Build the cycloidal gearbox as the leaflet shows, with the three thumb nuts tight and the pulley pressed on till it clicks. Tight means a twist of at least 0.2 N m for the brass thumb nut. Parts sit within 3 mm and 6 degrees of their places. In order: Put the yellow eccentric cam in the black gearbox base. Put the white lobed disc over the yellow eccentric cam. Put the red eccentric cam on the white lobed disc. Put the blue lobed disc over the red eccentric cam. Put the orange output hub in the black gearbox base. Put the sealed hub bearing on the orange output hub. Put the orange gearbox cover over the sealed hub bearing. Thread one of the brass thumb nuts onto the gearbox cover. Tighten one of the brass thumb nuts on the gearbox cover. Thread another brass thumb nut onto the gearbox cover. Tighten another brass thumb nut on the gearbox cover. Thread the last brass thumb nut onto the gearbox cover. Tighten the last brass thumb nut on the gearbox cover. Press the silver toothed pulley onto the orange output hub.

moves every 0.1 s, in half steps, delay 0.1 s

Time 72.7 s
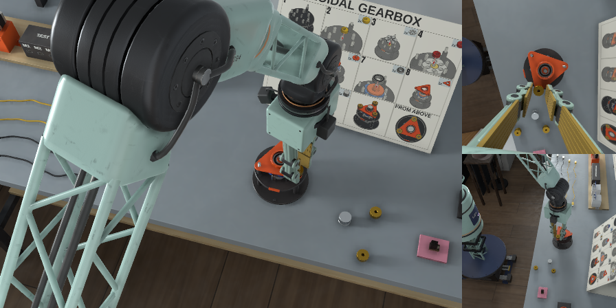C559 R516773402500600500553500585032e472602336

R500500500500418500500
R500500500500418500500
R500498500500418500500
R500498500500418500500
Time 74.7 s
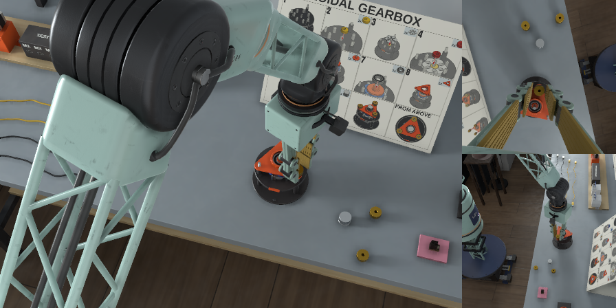C559 R516773402500600500440500420032e471602336

R500500500500416500500
R500500500500418500500
R500500500500418500500
R500500500500418500500
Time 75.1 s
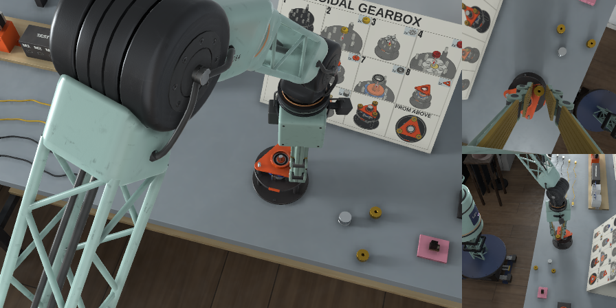C559 R516773402500600500497500400032e471602336

R500500500500418500500
R500500500500420500500
R500498500500436500500
R500500500500456500480
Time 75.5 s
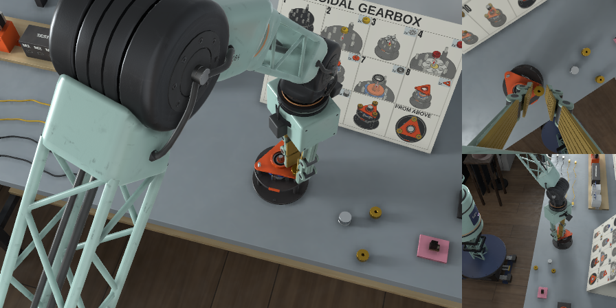C559 R516773402500600500554500416032e471602336

R500500500500476500500
hold
hold
hold
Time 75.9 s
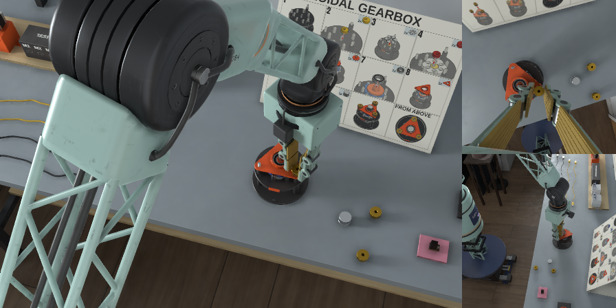C559 R516773402500600500571500430025e471602336

hold
hold
R500500500500534500500
R498500500502568500500
R498500500502582500500
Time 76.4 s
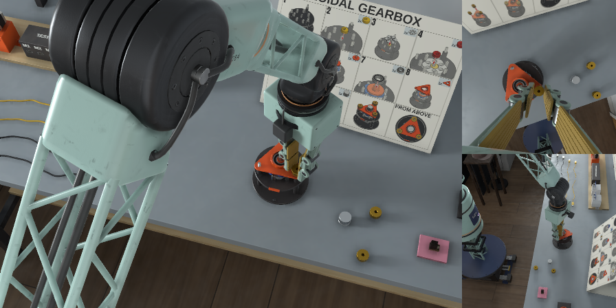C559 R516773402500600500564500424024e471602336

R498500500500582500500
R500500500500582502500
R498500500502584502500
R498500500500584500500
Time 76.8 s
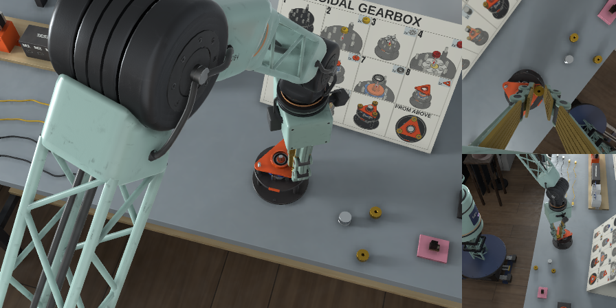C559 R516773402500600500509500400024e471602336

R498500500500582500500
R498500500502582500500
R500500500502582502500
R500500502500582500500
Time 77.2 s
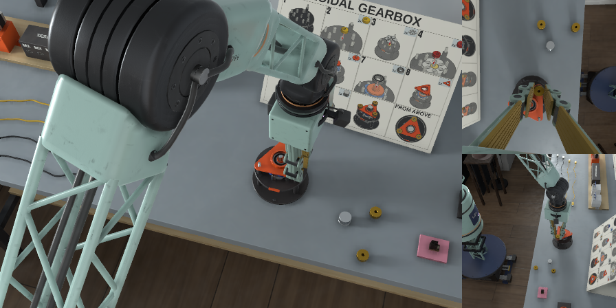C559 R516773402500600500450500414024e471602335

R500500502500582500500
R498500502502582500500
R500500502502582500500
R500500502502582500500
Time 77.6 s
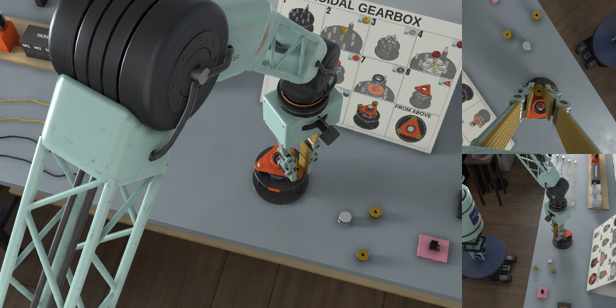C559 R516773402500600500409500458024e471602336

R500500502500584500500
R500500502500584500500
R500500502500582500500
R500500502502582500500
